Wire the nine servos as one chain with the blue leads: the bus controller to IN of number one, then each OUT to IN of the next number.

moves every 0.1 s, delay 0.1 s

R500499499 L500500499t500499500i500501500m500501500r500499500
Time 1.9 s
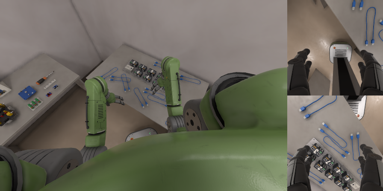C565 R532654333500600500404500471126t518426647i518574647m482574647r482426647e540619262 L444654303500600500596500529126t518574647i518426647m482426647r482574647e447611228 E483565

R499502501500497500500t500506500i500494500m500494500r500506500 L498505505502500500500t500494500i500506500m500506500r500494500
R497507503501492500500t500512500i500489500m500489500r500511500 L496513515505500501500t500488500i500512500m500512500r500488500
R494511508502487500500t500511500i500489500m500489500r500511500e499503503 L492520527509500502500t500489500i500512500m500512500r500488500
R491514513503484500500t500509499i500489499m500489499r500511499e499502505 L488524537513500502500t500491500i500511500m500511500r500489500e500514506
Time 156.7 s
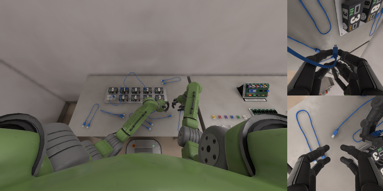C561 R569685324484598492415491552027t519478646i518522646m482521646r482479647e552621257 L543680327559577525521456587006t519511645i518489646m482496647r482505646e457639253 E500560

L483496552477487511500
L482500552477486511500
L485506540482489509500
L491512519491494505500
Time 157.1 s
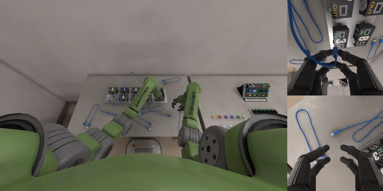C561 R569685324485598492415491552027t519478646i518522646m482521646r482479647e552621256 L536680349544590505505492600006t519511645i518489646m482496647r482505646e470627279 E500560

L496513504
L499508498
L499502498
L499501498
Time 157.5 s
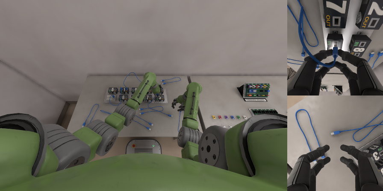C561 R568685323485598492415491552027t519478646i518522646m482521646r482479647e552621255 L534684354540592500500500600006t519511645i518489646m482496647r482505646e472622286 E500560

L500501499
L500501500
hold
hold
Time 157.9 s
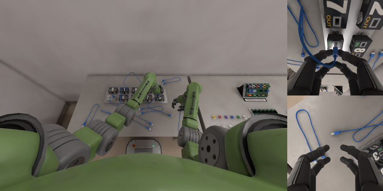C561 R569685324485598492415491552027t519478646i518522646m482521646r482479647e552621256 L534685355539592500500500600006t519511645i518489646m482496647r482505646e472622286 E500560

hold
hold
hold
hold
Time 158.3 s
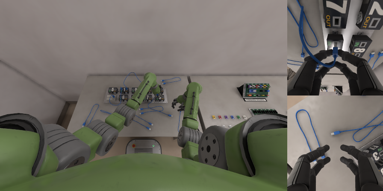C561 R569685324485598492415491552027t519478646i518522646m482521646r482479647e552621256 L534685355539592500500500600006t519511645i518489646m482496647r482505646e472622286 E500560

hold
L499503499498503501500
L499506499497505502500
L499505500
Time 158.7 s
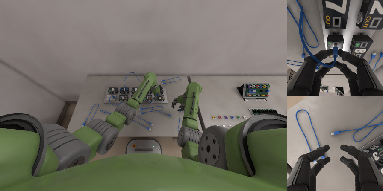C561 R569685324485598492415491552027t519478646i518522646m482521646r482479647e552621256 L534686355538592497503502600006t519511645i518489646m482496647r482505646e473622288 E500560

L499503499499501501500
L500502499
L501504498
L500505498
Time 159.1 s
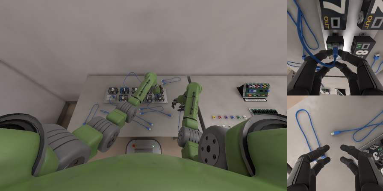C561 R568685324485598492415491552027t519478646i518522646m482521646r482479647e552621256 L534688354537593495505503600006t519511645i518489646m482496647r482505646e474620290 E500560

L498505499
L498507499
L499509498
L499510498
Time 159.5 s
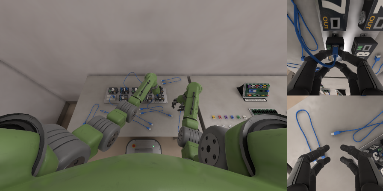C561 R569685324485598492415491552027t519478646i518522646m482521646r482479647e552621256 L534690355537593496505503600006t519511645i518489646m482496647r482505646e475619291 E500560

L499511497
L498512497500500500500
L499510498
hold
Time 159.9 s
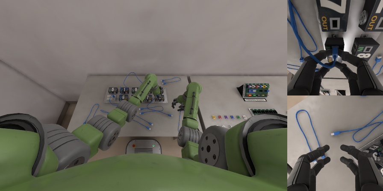C561 R569685324485598492415491552027t519478646i518522646m482521646r482479647e552621257 L535692356537593496505502600006t519510644i518489645m482496647r482505646e475619292 E500560

hold
L498505497
L498502497
L498500498
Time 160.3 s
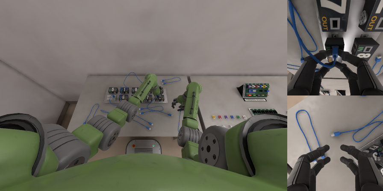C561 R569685324485598492415491552027t519478646i518522646m482521646r482479647e552621257 L535692355537593496505502600006t519511645i518489645m482496647r482505646e475619292 E500560

L498497498
hold
hold
hold
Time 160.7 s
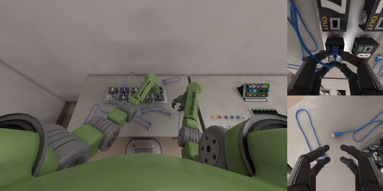C561 R568685324485598492415491552027t519478646i518522646m482521646r482479647e552621256 L534691354537593496505503600006t519511645i518489646m482496647r482505646e474620290 E500560

hold
hold
hold
hold
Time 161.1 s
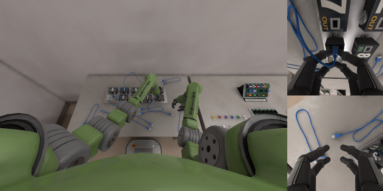C561 R568685323485598492415491552027t519478646i518522646m482521646r482479647e552621256 L534691354537593496505503600006t519511645i518489646m482496647r482505646e474620290 E500560

hold
Lt499472484i500540472m500541467r500459468
Lt499481490i500529483m500529480r500472480
Lt500498498i500507496m500503495r500497495
Lt500509502i500491501m500485500r500515500
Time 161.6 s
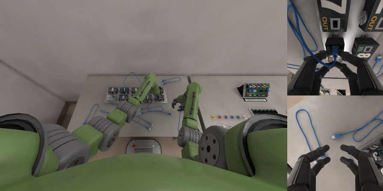C561 R568685324485598492415491552027t519478646i518522646m482521646r482479647e552621256 L534691354537593496505503600007t518512645i518489646m482496647r482505646e474620290 E500560

Lt500510502i500489501m500484501r500515501
Lt500509502i500488501m500486502
Lt500504500i500494501r500507501
Lt500500499i500499500m500497500
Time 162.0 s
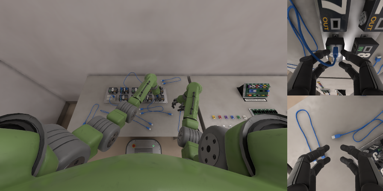C561 R568685324485598492415491552027t519478646i518522646m482521646r482479647e552621256 L534691355537593496505503600028t518522647i518478647m482481647r482519647e474620290 E500560

L499497498t500501500i500499500m500496500r500504500
L499487495t500507500i500493500m500491500r500509500
L498475493t500513500i500488500m500487500r500513500
L496465494t500517500i500483500m500483500r500517500
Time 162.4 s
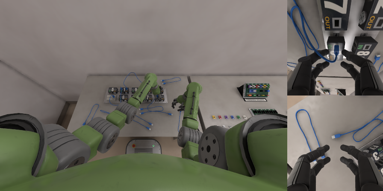C561 R568685324485598492415491552027t519478646i518522646m482521646r482479647e552621256 L534687353537593496505502600036t518526647i518474647m482475647r482525647e474620289 E500560

L494458495t500518500i500482500m500482500r500518500
L492455498t500514500i500485500m500485500r500515500
L491457500
L492465500
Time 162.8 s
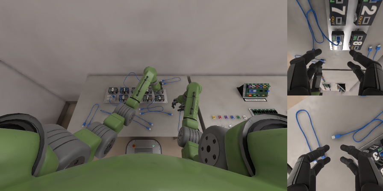C561 R569685324485598492415491552027t519478646i518522646m482521646r482479647e552621256 L531670352537593497505502600075t518546647i518455647m482455647r482545647e472620287 E500560

L494475500
L497487500
Li500499500r500501500
hold
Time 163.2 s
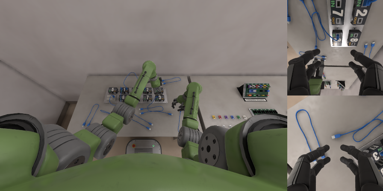C561 R569685324485598492415491552027t519478646i518522646m482521646r482479647e552621256 L530661353537593496505502600079t518548647i518453647m482453647r482547647e472618287 E500560

hold
B500499500
B500493500
B500483500
B500472500
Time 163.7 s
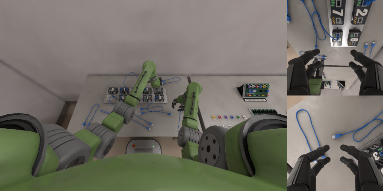C561 R569685324485598492415491552027t519478646i518522646m482521646r482479647e553621256 L530661353537593496505503600080t518548647i518452647m482453647r482548647e473617288 E500560

B500463500
B500455500
B500449499
B500446499
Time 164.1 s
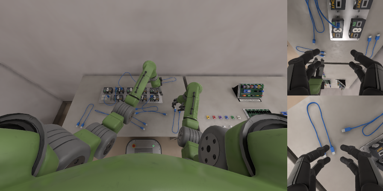C561 R569685324485598492415491552027t519478646i518522646m482521646r482479647e553621256 L531661353537593496505503600080t518548647i518452647m482453647r482548647e473617288 E500560

B500446500
B500448500
B500453500
B500460500
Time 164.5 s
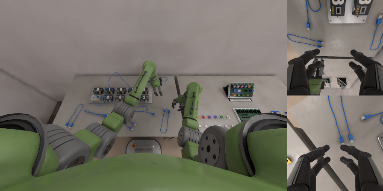C561 R568685324484598492415491552027t519478646i518522646m482521646r482479647e551621256 L530661353537593496505503600080t518548647i518452647m482453647r482548647e471617288 E500560

B500468500
B500478500
B500490500
hold
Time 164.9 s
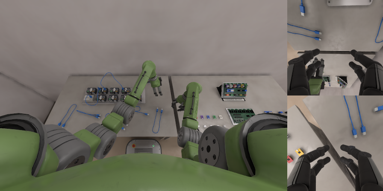C561 R567685324484598492415491552027t519478646i518522646m482521646r482479647e550621256 L529661353537593496505503600080t518548647i518452647m482453647r482548647e469617288 E500560

hold
hold
hold
hold
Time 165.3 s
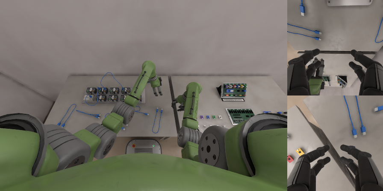C561 R569684324485599492415491552027t519478646i518522646m482521646r482479647e553621256 L530661353538593496505503600080t518548647i518452647m482453647r482548647e473617288 E500560

hold
hold
hold
hold
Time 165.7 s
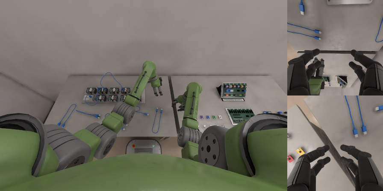C561 R568685324484598492415491552027t519478646i518522646m482521646r482479647e551621256 L530661353537593496505503600080t518548647i518452647m482453647r482548647e471617288 E500560

R491500498500505499500 L485497495497497498500
R485501497499510498500 L471496490494494497500
R478501495499514497500 L459495486490492496500
R474501495499516497500 L450494484488490495500
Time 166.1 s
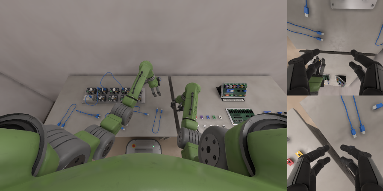C561 R565685323485599492419493559027t519478646i518522646m482521646r482479647e551621254 L524660351539592494501507600080t518548647i518452647m482453647r482548647e468619286 E500560

R472502495499517497500 L446494483487490494500
R471502495499518497500 L446495483486490495500
R471502494499519497500 L446497483485490496500
R472502495499518497500 L446500483485490496500t500497500i500502500m500502500r500498500
